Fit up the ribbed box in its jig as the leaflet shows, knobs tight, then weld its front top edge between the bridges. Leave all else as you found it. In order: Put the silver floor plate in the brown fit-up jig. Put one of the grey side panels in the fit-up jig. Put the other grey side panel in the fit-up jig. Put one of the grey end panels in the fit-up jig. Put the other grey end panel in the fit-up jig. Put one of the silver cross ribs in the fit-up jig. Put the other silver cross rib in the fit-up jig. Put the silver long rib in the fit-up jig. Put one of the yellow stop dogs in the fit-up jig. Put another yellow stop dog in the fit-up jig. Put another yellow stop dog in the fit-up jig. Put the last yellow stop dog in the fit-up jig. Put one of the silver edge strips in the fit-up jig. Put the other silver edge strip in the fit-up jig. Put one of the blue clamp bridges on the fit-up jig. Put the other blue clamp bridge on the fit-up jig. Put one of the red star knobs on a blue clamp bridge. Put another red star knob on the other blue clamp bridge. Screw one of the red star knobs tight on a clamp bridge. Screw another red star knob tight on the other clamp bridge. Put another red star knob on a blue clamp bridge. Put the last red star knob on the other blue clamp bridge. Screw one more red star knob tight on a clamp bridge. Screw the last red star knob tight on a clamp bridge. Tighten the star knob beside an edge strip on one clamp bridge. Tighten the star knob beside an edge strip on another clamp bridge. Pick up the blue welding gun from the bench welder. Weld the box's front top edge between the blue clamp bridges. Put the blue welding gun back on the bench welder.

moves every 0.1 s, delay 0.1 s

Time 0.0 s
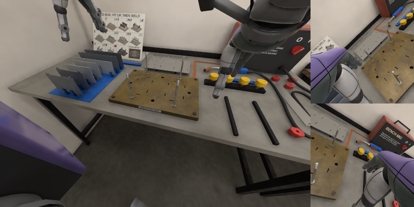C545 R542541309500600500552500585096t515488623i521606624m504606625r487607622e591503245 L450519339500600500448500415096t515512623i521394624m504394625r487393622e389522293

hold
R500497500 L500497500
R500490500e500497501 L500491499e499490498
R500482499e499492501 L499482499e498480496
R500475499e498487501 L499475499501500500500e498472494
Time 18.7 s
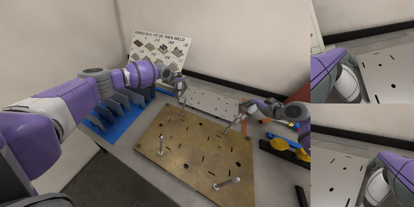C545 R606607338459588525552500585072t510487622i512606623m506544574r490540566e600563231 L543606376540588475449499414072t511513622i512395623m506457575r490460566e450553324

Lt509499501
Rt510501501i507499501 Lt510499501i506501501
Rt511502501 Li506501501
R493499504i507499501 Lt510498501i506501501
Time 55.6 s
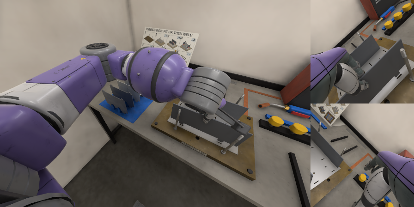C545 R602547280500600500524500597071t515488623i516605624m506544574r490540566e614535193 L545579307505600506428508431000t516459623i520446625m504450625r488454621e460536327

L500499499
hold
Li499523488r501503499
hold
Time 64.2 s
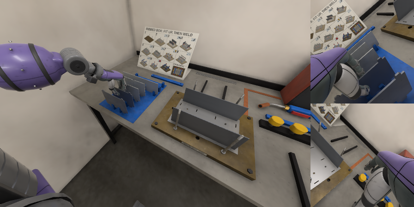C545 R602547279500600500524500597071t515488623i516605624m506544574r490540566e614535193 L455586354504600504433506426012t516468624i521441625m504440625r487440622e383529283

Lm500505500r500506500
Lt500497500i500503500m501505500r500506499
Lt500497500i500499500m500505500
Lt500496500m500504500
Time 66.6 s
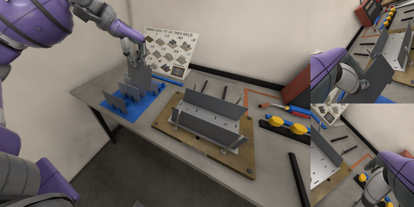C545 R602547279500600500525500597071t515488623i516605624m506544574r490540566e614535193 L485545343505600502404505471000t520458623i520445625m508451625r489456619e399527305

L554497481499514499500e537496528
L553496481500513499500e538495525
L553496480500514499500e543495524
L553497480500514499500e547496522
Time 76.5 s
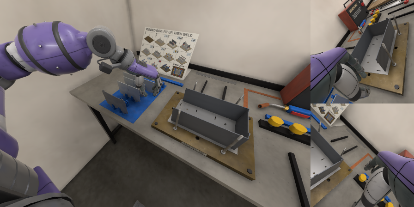C545 R602547280500600500524500597071t515488623i516605624m506544574r490540566e614535192 L491570333508600502403508478021t515471624i521435625m504435625r487435621e395531301

L444501515499481501500e474498460
L445501515499481501500
L444501516500481501500
L446504515500481501500
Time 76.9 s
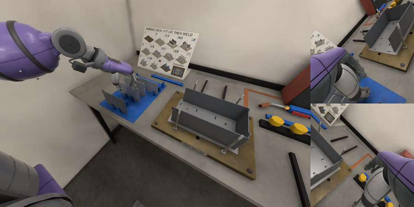C545 R602546279500600500524500597071t515488623i516605624m506544574r490540566e614535193 L468569339506600503412507452021t515471624i521435625m504435625r487435621e384529284

L458516512500481501500
L471529509500481501500e494499482
L487533504500487501500
L496529501500494500500
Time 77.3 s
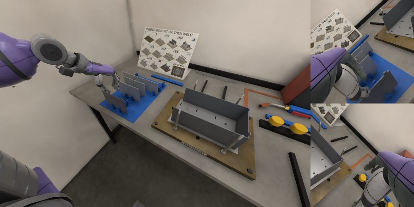C545 R602546279500600500524500597071t515488623i516605624m506544574r490540566e614535193 L450576344504600504428506430021t515471624i521435625m504435625r487435621e379527272

L500523500
L500516500
L500509500
hold
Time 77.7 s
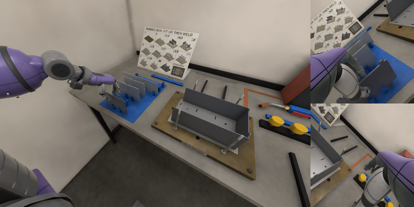C545 R602546279500600500524500597071t515488623i516605624m506544574r490540566e614535193 L449585344504600504432506427021t515471624i521435625m504435625r487435621e379527272

hold
hold
Lt500496501i500504500m500505500r500505500
hold
Lt500496500i500505500m500505500r500505500
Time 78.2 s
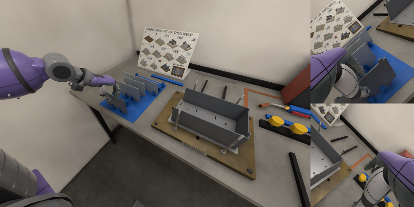C545 R602546279500600500524500597071t515488623i516605624m506544574r490540566e614535193 L449586344504600504432506427018t515470624i521437625m504437625r487437622e379527272

Lt500495500i500505500m500505500r500505500
Lt500495500i500505500m500505500r500505500
Li500505500m500505500r500505500
Lt500495500i500505500m500505500r500505500
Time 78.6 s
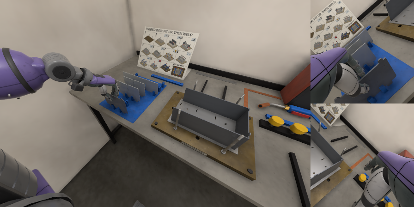C545 R602546279500600500524500597071t515488623i516605624m506544574r490540566e614535193 L449586344504600504432506427006t515464625i521443625m504443625r487443622e379527272

Lt500495500i500505500m500505500r500505500
Li500505500
Lt501486495i500508497m500503498r500504500
L500497500t503473487i499515492m500506496
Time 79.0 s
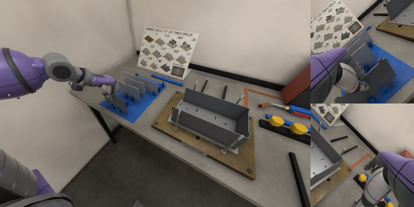C545 R602546279500600500524500597071t515488623i516605624m506544574r490540566e614535193 L449586344504600504432506427000t515462625i521446627m504448626r487449622e379527272

L500491500t505463479i498521488m500509494
L501483500t504466480
L501476500t504466481i497524488m501511494r501507497
L500468500500504500500
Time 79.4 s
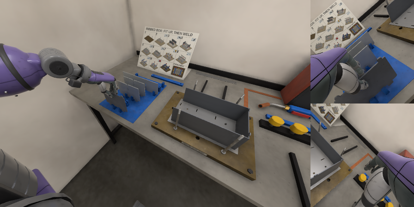C545 R602546279500600500524500597071t515488623i516605624m506544574r490540566e614535193 L449582344504600504432506427000t516458624i522445626m503448625r487450622e379527272

L500459500500510500500e501504503
L505456500500516500500e503505510
L513460500500519500500e506505519
L525469499500520500500
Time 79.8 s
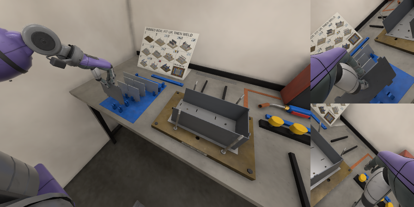C545 R602547279500600500524500597071t515488623i516605624m506544574r490540566e614535193 L450566344505600504422506438000t517459624i522446626m504449624r487453621e379528273

L537476499500521500500
L545484498499520500500
L548487498500520500500
L549487497500520500500
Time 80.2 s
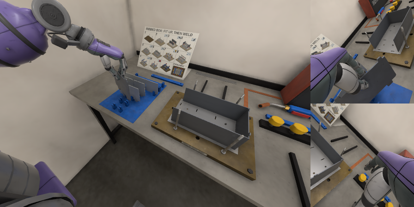C545 R602546279500600500525500597071t515488623i516605624m506544574r490540566e614535193 L466557343505600502407506463000t517459624i522446626m504449624r487453621e385529286

L547487498500520500500t502466481m501509495r502505498
L548487498500520500500
L549487498500520500500e538498539
L549487497500520499500e541495536
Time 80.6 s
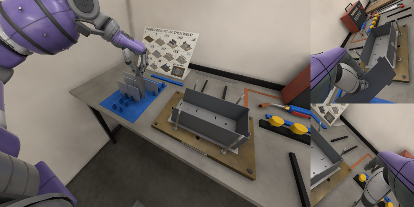C545 R602546279500600500525500597071t515488623i516605624m506544574r490540566e614535193 L485552342505600501401505492000t517459624i522446626m505449624r488453622e398529304

L548487497500519499500e545494533
L547487498500519500500e546495529
L548486498500520500500e551494527
L549487498500520500500e553493523
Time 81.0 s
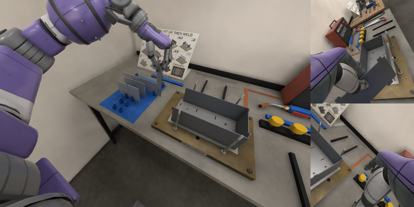C545 R602547280500600500524500597071t515488623i516605624m506544574r490540566e614535193 L505548342506600499402506520000t517459624i522446626m505449624r488453622e416528318

L549488497500520500500
L543494497501519500500t501466481i497525487m500508496
L534504498501519499500
L521520499500519499500
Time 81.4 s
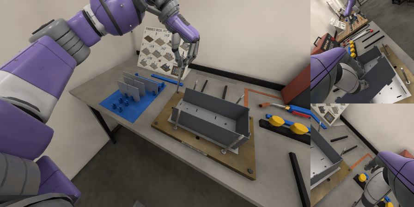C545 R602546279500600500525500597071t515488623i516605624m506544574r490540566e614535193 L524544340505600497412505547000t516459624i521446626m504449625r488453622e439524326

L510534500500520500500
L503537501500515500500
L500527500500508500500e503511500
L499514499e499504500
